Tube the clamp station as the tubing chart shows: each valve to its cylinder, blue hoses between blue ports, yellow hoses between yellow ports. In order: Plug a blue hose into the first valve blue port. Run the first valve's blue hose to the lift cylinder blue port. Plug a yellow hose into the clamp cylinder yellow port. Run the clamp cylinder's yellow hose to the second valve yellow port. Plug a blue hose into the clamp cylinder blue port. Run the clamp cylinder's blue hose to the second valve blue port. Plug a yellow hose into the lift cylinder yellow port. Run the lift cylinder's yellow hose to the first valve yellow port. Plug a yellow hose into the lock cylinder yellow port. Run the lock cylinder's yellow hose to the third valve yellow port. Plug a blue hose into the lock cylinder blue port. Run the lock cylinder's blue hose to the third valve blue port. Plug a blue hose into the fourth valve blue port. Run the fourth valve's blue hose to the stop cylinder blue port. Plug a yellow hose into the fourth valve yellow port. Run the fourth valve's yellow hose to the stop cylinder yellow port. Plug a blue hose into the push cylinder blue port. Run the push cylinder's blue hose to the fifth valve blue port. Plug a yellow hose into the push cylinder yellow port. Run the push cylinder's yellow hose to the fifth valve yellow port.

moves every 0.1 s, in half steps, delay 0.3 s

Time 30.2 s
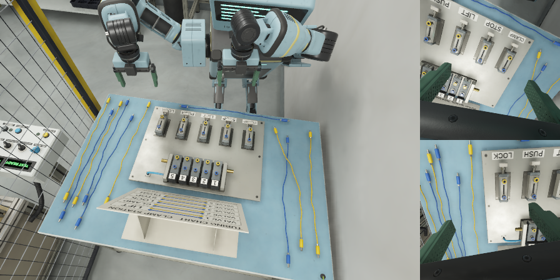C559 R437661407500600500600500502110e420622480 L527652399500600500600500503110e594626420

hold
R500496500 L500496500
R500488500e494496499 L500488502e497498496
R500478502e492488497 L500476502e495494493
R500466502e492476499 L500466500e495484495
R500458502e496468499 L500458500e494474499
R500448500498500500500e498462498 L500450502498500500500e491466505
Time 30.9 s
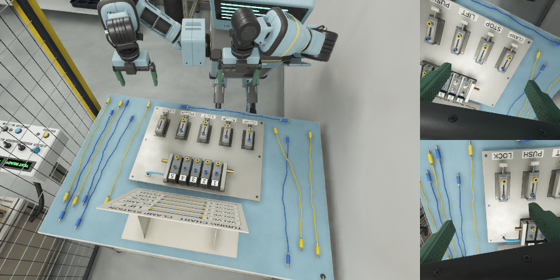C559 R437659407500600499600500503110e419622480 L527650399500600500600500503110e594626420

R500448500e502462498 L500448502e489464508
R500456500e500464500 L500456500e493468505
R500462500e500462500 L500460500e494468503
R500460500e500462500 L500460500e495464505
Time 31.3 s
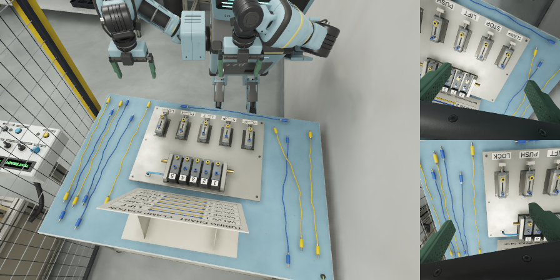C559 R437649407500600499600500503110e418615480 L527640399500600499600500503110e592621420

R500456500e502460500 L500458500e495460509
R500458500e500462500 L500460500e495460507
R500458500e500460500 L500458500e497460508
R500460500e500460502 L500458500e497458508
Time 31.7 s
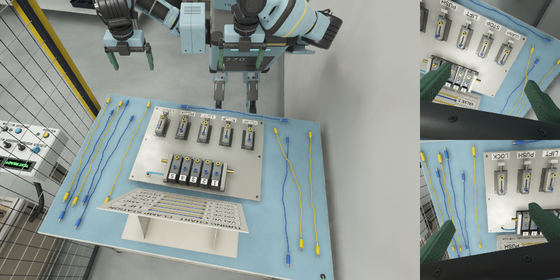C559 R437640407500600499600500503110e418607480 L527631399500600499600500502110e591613421

R500460500e500458502 L500458500e497458508
R500456502e501456504 L498458502e497458508
R500456502e501456504 L498456502e497456508
R500456500e501454504 L500454500e495456511
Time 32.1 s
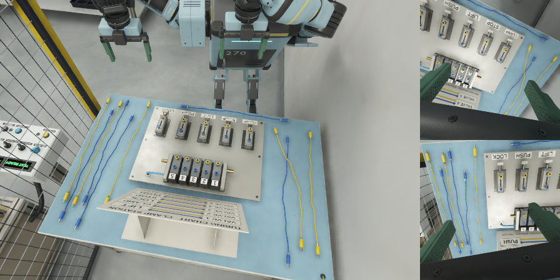C559 R437631407500600499600500503110e419598480 L527622400500600499600500502110e590604423

R500456500e503454504 L500454500498500500500e495454511
R500460500498500500500e501454504 L500460500e497458510
R500462500e501454504 L500462500e497460510
R500460500500500500500e502452502 L500460500e494458513
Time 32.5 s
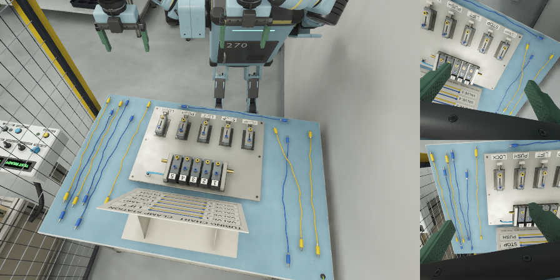C559 R437621408500600499600500503110e419589480 L527612400500600499600500503110e589595425

R500464498e502454500 L500464498502500500500e494460513
R500474498e500456500 L499476496e497466510
R499488496502500500500e500468498 L499490494e499478506
R499500496e499488494 L501500494502500500500
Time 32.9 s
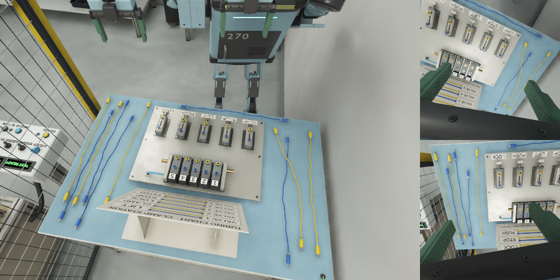C559 R437612408500600498600500502110e419579481 L527603400500600498600500503110e589586427

R499504496502500500500 L501504496
hold
hold
hold
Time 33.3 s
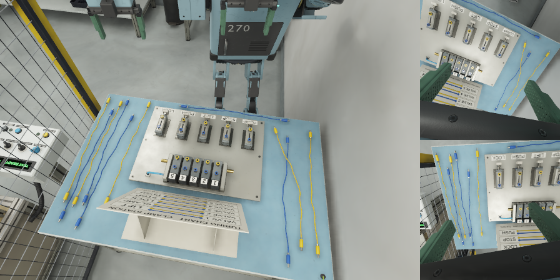C559 R437611407500600500600500503110e419572480 L527602399500600500600500503110e588581429

hold
R498498500498500500500
R494496499496500501500
R488494498492502501500
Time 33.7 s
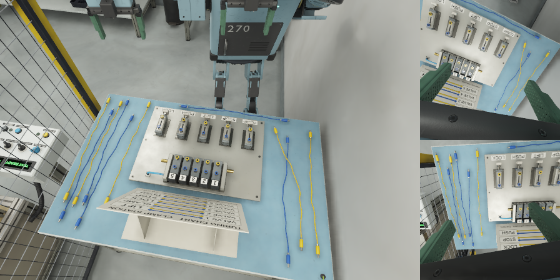C559 R437610407500600500600500503110e420572480 L527602399500600500600500503110e588582429

R481492496488502502500
R473488493486504500500
R466486490482504500500
R462482489476504503500 L500500500
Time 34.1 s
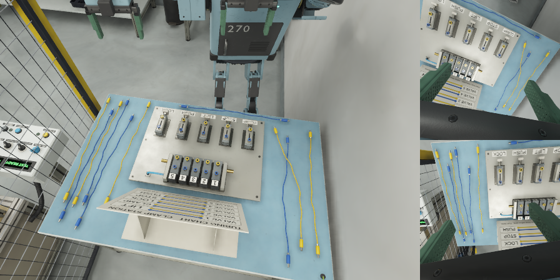C559 R435610406499600496600501502110e419573481 L527602399500600500600500503110e588581429

R458480489472504504500
R452476488470506502500e471540528
R448476487468506502500e469546524
R444478485466506500500
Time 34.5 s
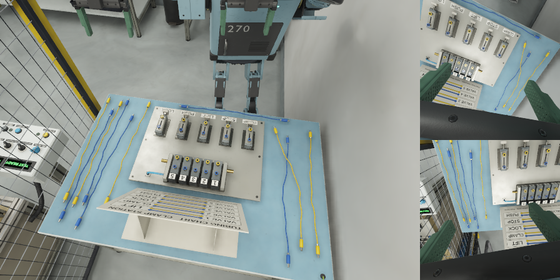C559 R428606404498598481600502499110e415576485 L527602399500600500600500503110e588581429

R446494487471504496500
R456528490482500486500
R471560492493496477500e470574504
R487584490500490472500e474578499
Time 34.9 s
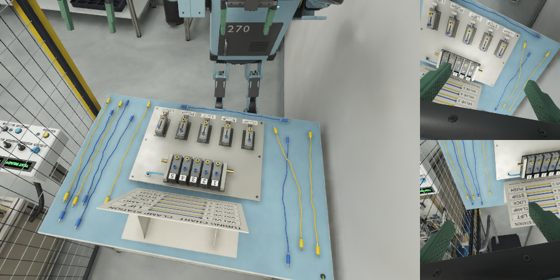C559 R417602401496591458600501494110e409586491 L527602399500600500600500503110e588581429

R502594486502486469500e477586491
R520598481502482467500e481590480
R535598475502478466500e488590471
R552596469500476466500e495594464
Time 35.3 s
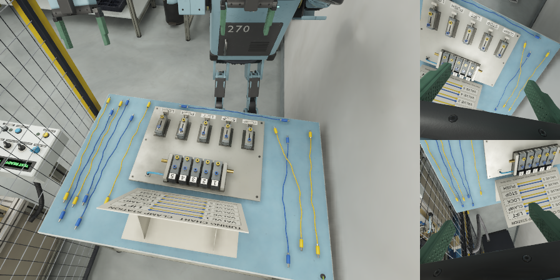C559 R411616399514588454599484499110e402602493 L527602399500600500600500503110e588582429

R572592462500474466500e502594455
R592584460498470466500e511590444
R609574457498466468500e520584437
R622566458496464470500e527578432
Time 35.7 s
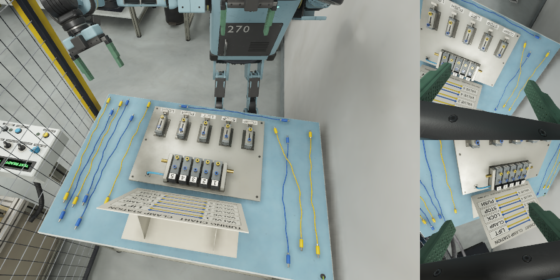C559 R420636393543580459590459515110e399622487 L527602399500600500600500503110e588582429

R624554458491460477500e533564427
R610546459486458488500e536546425
R592532462483458496500e535522429
R582526465480458503500e535506431
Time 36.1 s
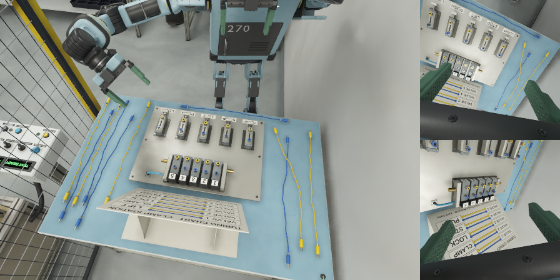C559 R444652384569567472572441538110e403640474 L527602399500600500600500503110e588581429

R583520469479458507500e537498431
R583514471479458509500e540490432
R581512473479458509500e542484434
R577508476479458511500e542476436
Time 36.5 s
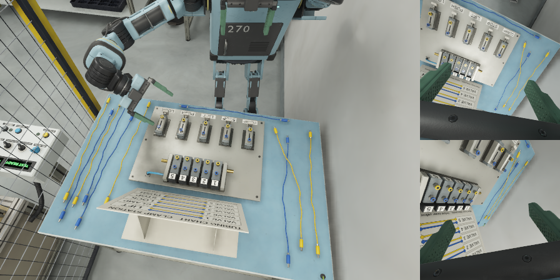C559 R464659376577563488554447566110e411647458 L527602399500600500600500503110e588582429

R572502478478460513500e543470440
R566500481478462515500e541466446
R560496482480464515500e542460450
R552498485480464517500e542458454
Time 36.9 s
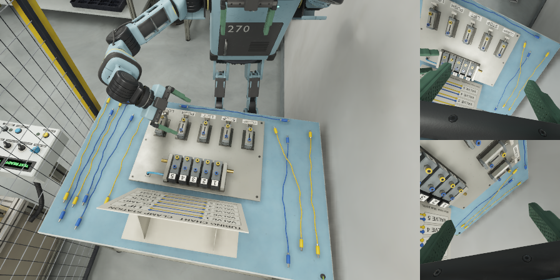C559 R481661370573568502533462587110e420643443 L527602399500600500600500503110e588581429

R545494486480466517500e539456461
R537490487482468516500e538454467
R531490488484472516500e536456469
R524488487484474516500e533456475
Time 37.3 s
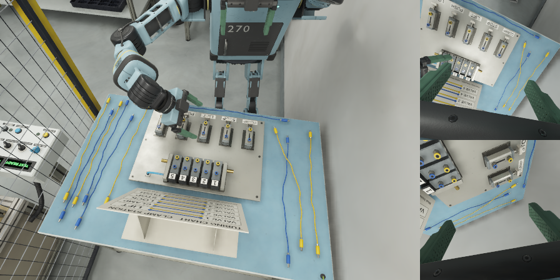C559 R493661366563577510510479597110e429635432 L527602399500600500600500503110e588581429

R519490487484476516500e531460478
R515486488486480516500e528460484
R511488491488482514500e524464487
R509490491489484511500e521470491
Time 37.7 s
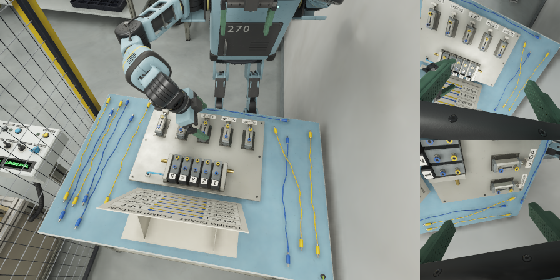C559 R500659363551585512491491599110e437626425 L527602399500600500600500503110e588582429

R505492491493488511500e519476493
R503490494493492509500e513478494
R501494496495492507500e510486497
hold
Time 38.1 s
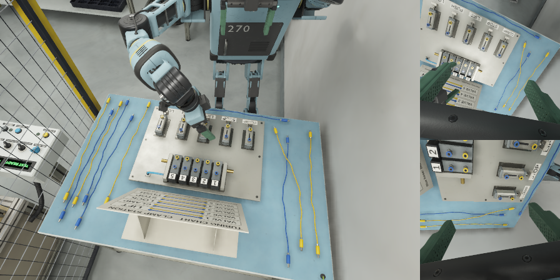C559 R502656361541591511479498598110e442618422 L527602399500600500600500503110e588582429

R500496498
R500500500
hold
hold
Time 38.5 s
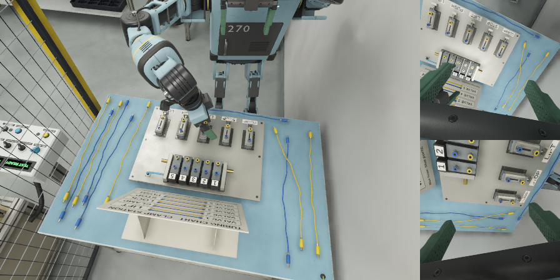C559 R502655360537593510475500597110e444615421 L527602399500600500600500503110e588581429

hold
B501497498
B504492495
B507485492
R496502497500500500500 B509479489
B511474487
B513471484
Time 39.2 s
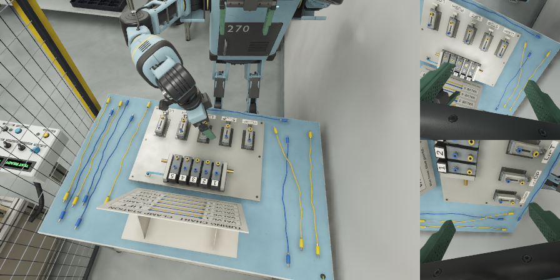C559 R501655360536593509475500597110e443615421 L525601399500600500600500502110e586581428

B514468482
B515465481
R498502500 B515464481
B515464481
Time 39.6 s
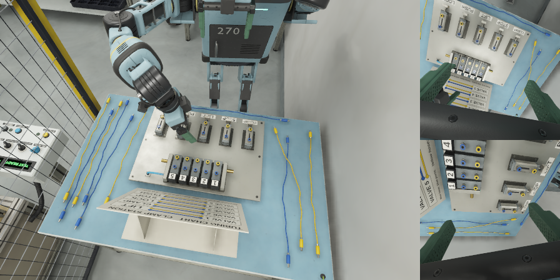C559 R484655357537593508479500598110e429615421 L510602395500600500600500498110e573581422

B515465481
B515466482
B513469483
B511474485
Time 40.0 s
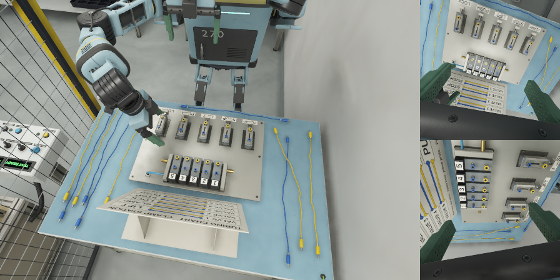C559 R460655354537593506485500599110e409615421 L488602390500600500600500492110e553581414

B509479488
B507484491
B505489495
hold
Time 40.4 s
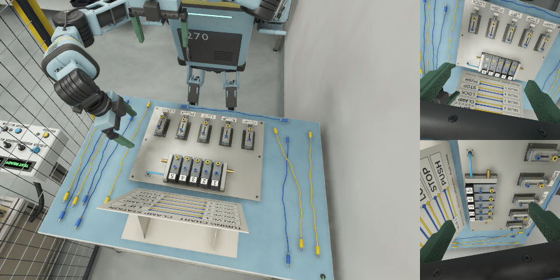C559 R439655353538593504490500599110e392615422 L469602387500600500599500487110e535581408

hold
hold
hold
hold
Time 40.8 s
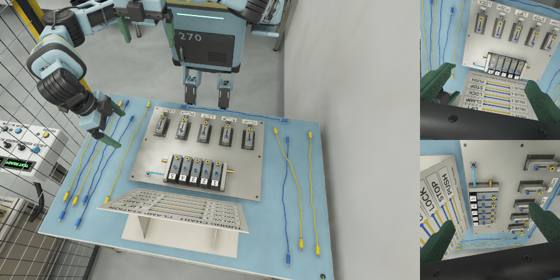C559 R431655353538593503491500600110e385615423 L462602386500600500599500486110e528581406

hold
hold
L500500500500500502500
L498500502501500504500
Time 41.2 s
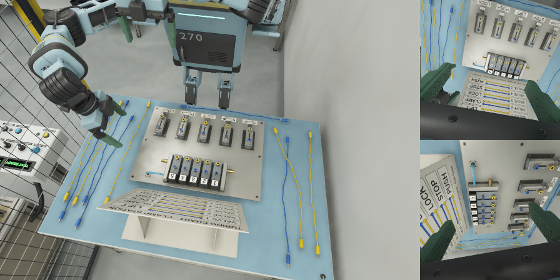C559 R432655353537593503491500600110e386615423 L463602387500600500599500486110e528581406

L492500501503498506500
L488500502503498508500
L486502502504496512500e512496496
L484500504504496516500e520494495
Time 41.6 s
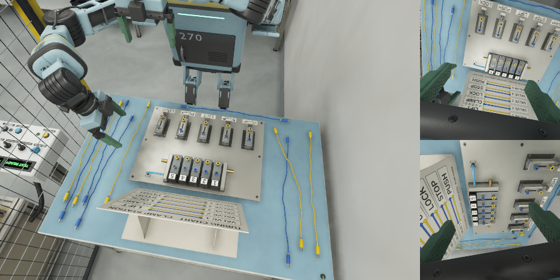C559 R432655353537593503491500600110e385615423 L462602387499600500599501486110e529582405

L481498507506494517500e516496496
L479500509509494519500e515500492
L475498509509492521500e519500491
L473494510511492523500e519502491
